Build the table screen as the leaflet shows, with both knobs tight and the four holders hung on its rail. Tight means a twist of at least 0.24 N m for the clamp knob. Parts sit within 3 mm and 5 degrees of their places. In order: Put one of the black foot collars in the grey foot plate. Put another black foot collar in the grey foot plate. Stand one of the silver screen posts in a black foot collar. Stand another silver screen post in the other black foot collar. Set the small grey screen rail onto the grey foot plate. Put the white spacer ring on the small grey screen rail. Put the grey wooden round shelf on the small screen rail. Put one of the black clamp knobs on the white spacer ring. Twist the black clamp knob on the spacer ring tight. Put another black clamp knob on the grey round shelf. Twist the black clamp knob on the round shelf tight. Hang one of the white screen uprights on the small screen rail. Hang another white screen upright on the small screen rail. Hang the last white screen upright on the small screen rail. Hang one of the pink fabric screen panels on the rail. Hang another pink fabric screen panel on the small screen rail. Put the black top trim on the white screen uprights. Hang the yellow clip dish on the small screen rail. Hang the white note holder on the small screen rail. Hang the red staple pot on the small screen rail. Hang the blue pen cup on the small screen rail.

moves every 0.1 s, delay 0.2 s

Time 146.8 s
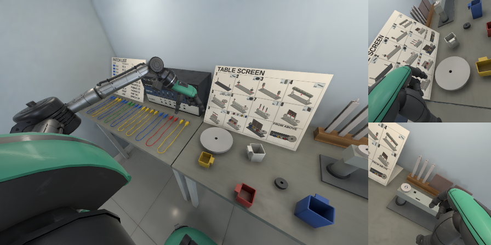C543 R619563256485598510556500583041t515508624i515585626m506544574r490541566l479539560e601533148 L492584353500600500400500501071t515512623i515394623m506456574r490460566l479461560e401545306 E537533

hold
hold
hold
hold
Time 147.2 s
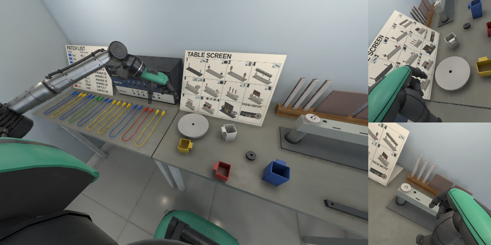C548 R613558288484598507539500592041t515508624i515585626m506544574r490541566l479539560e616529179 L470580360500600500402500482071t515512623i515394623m506456574r490460566l479461560e390541297 E525538

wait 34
R494500503t500501500 L500501500500498500500t500498501i500508502
R486500507500499500500t500504500i501498500 L501502499499496499500t500493501i500514502
R479501511500498500500t500511500i501490500m500500498r500500498l500501498 L501504499498495498500t500488501i500517501
R474501514500498501500t500502500i500499500m500500501r500499500l501500500 L501505499498493498500t500487501i500513500
R470503516500497501500t499497500r500500501 L502506500498491498500i500505500
